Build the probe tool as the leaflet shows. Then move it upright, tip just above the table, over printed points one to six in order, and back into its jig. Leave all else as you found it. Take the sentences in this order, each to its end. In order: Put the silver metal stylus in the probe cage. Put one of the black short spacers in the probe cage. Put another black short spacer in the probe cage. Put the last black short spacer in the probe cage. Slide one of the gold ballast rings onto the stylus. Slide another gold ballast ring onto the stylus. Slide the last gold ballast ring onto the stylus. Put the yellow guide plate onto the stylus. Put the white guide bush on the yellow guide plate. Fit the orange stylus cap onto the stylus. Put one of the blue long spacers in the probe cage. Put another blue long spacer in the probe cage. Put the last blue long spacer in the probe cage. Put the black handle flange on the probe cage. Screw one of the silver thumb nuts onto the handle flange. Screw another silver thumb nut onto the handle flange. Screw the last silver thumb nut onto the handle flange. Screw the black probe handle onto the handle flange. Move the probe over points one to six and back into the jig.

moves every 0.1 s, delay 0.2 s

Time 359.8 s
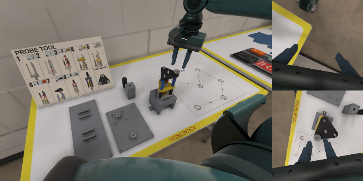C546 R541570356501600500415500553032e602513312 L392596244501600500428500431110e379536171 E474546

R489499489500495500500
R484499484500493500500e498504504
R479500478499490500500
R474501474499488500500
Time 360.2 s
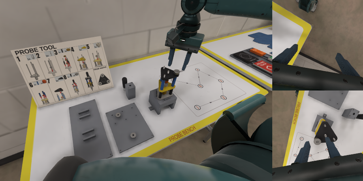C546 R538570353501600501412500548044e602513313 L392596244501600500428500431110e379536171 E474546

R469500471500486501500
R466501469500486501500
R466500468500486500500
R466500468500485500500
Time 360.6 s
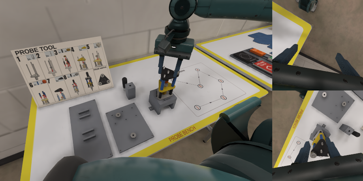C546 R526570341500600500405500530044e598512316 L392596244501600500428500431110e379536171 E474546

R467500468499485500500
R469500468499485501500
R469503469500485501500e471485510
R469508470500485501500
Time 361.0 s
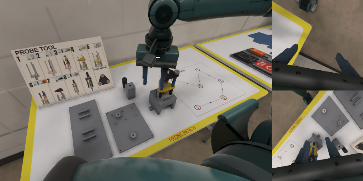C546 R512570327501600500400501509044e588507321 L392596244501600500428500431110e379536171 E474546

R472518473500486500500
R476529478499486500500
R483537485499485501500
R490542491500485501500e478514512
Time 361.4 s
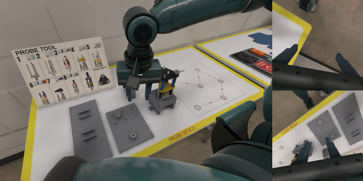C546 R500576315501600501401501487044e574502326 L392596244501600500428500431110e379536171 E474546

R496544495500485501500
R500544498500486500500
R502545499500489500500
R501546500500493500500e486522508
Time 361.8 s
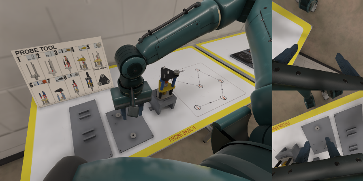C546 R496594311500600500406500465044e563508331 L392596244501600500428500431110e379536171 E474546

R500544499
R500540499e491528507
R500532499e497531506
R500525499
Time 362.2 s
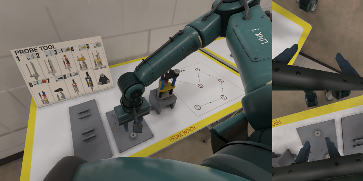C546 R497613310501600500410501457044e557518335 L392595244501600500428500431110e379536171 E474546

R500518500
R500512501
R499505501
hold
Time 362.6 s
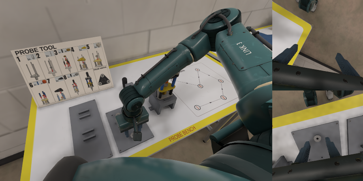C546 R497623310501600500410501457044e555528337 L392596244501600500428500431110e379536171 E474546

hold
hold
R500502501
R500505501
R501509500
